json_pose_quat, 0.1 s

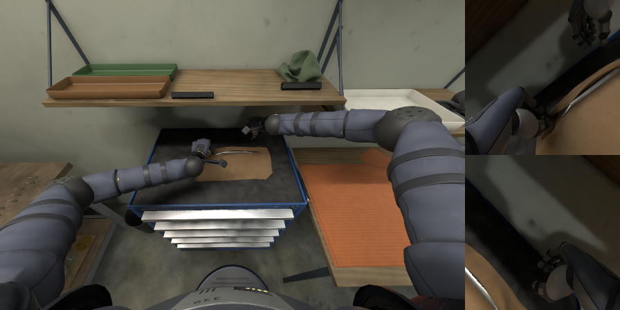R 710 -92 1028, 24 8 -97, 92 29 25, 27, tips 15 26 125, 21 68 126, 4 68 125, -13 68 122, -27 71 110. L 631 116 983, 47 -1 -88, -88 2 -47, 0, tips 17 -40 125, 22 -53 126, 4 -49 125, -13 -48 122, -28 -50 110. Base. Head 0 49. Camera 129 0 1531, 66 0 -75, 0 -100 0
{"right": {"position": [0.710, -0.092, 1.028], "rotation": [0.074, 0.587, 0.800, 0.102], "gripper": 0.027, "thumb": [0.015, 0.026, 0.125], "index": [0.021, 0.068, 0.126], "middle": [0.004, 0.068, 0.125], "ring": [-0.013, 0.068, 0.122], "little": [-0.027, 0.071, 0.110]}, "left": {"position": [0.631, 0.116, 0.983], "rotation": [0.169, -0.677, 0.695, -0.171], "gripper": 0.000, "thumb": [0.017, -0.040, 0.125], "index": [0.022, -0.053, 0.126], "middle": [0.004, -0.049, 0.125], "ring": [-0.013, -0.048, 0.122], "little": [-0.028, -0.050, 0.110]}, "base": [0.000, 0.000, 0.000], "head": [0.001, 0.849]}

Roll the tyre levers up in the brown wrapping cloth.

{"right": {"gripper": 0.056, "thumb": [0.015, 0.011, 0.124], "index": [0.021, 0.083, 0.126], "middle": [0.004, 0.083, 0.125], "ring": [-0.013, 0.080, 0.122], "little": [-0.027, 0.086, 0.109]}, "left": {"gripper": 0.010, "thumb": [0.015, -0.032, 0.125], "index": [0.021, -0.063, 0.126], "middle": [0.004, -0.061, 0.125], "ring": [-0.013, -0.059, 0.122], "little": [-0.028, -0.066, 0.111]}, "head": [0.001, 0.848]}
